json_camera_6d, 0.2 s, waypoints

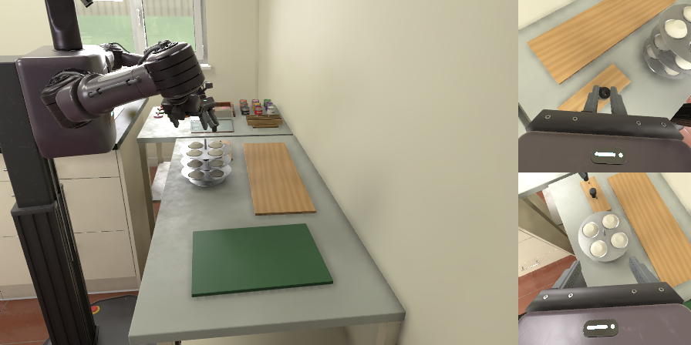R -225 -158 1213, 12 51 85, 98 10 -20, 90. L -198 -212 1624, 50 87 -4, -62 33 -71, 20. Base. Camera 1474, 1 -91 -42
{"right": {"position": [-0.225, -0.158, 1.213], "rotation": [0.189, -0.853, 0.487, 0.975, 0.103, -0.197], "gripper": 0.090}, "left": {"position": [-0.198, -0.212, 1.624], "rotation": [0.605, -0.374, -0.703, -0.624, 0.327, -0.710], "gripper": 0.020}, "base": [0.000, 0.000, 0.000]}

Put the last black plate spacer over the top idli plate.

{"right": {"position": [-0.225, -0.158, 1.214], "rotation": [0.189, -0.853, 0.487, 0.975, 0.103, -0.197], "gripper": 0.090}, "left": {"position": [-0.198, -0.205, 1.571], "rotation": [0.584, -0.369, -0.723, -0.658, 0.307, -0.688], "gripper": 0.011}, "base": [0.000, 0.000, 0.000]}
